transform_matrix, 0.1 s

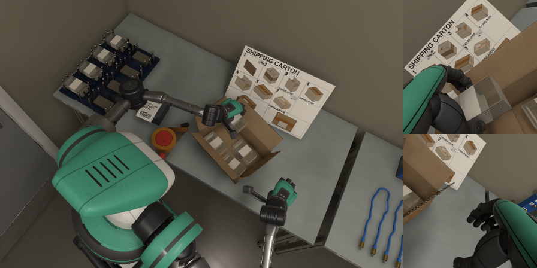R 431 -333 1059, 14 2 -99, 99 8 14, 62, tips 15 8 125, 21 86 125, 4 86 126, -13 86 122, -27 88 109. L 573 -21 1017, 20 -2 -98, -97 9 -20, 51, tips 15 -12 124, 24 -78 125, 6 -78 125, -10 -42 56, -22 -42 51. Base. Camera -2 -267 2122, 35 24 -91, 69 -72 8
right matrix: -0.085 0.986 0.140 0.431 0.996 0.084 0.016 -0.333 0.004 0.141 -0.990 1.059; gripper: 0.062; thumb: 0.015 0.008 0.125; index: 0.021 0.086 0.125; middle: 0.004 0.086 0.126; ring: -0.013 0.086 0.122; little: -0.027 0.088 0.109
left matrix: -0.094 -0.974 0.204 0.573 -0.996 0.092 -0.019 -0.021 0.000 -0.205 -0.979 1.017; gripper: 0.051; thumb: 0.015 -0.012 0.124; index: 0.024 -0.078 0.125; middle: 0.006 -0.078 0.125; ring: -0.010 -0.042 0.056; little: -0.022 -0.042 0.051
base: 0.000 0.000 0.000

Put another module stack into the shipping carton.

right matrix: -0.085 0.986 0.141 0.431 0.996 0.084 0.015 -0.333 0.003 0.142 -0.990 1.059; gripper: 0.063; index: 0.021 0.085 0.125; ring: -0.012 0.086 0.121
left matrix: -0.095 -0.974 0.205 0.577 -0.995 0.092 -0.023 -0.020 0.004 -0.207 -0.978 0.983; gripper: 0.036; thumb: 0.016 -0.030 0.122; index: 0.023 -0.069 0.124; middle: 0.006 -0.068 0.123; ring: -0.010 -0.042 0.057; little: -0.021 -0.042 0.051
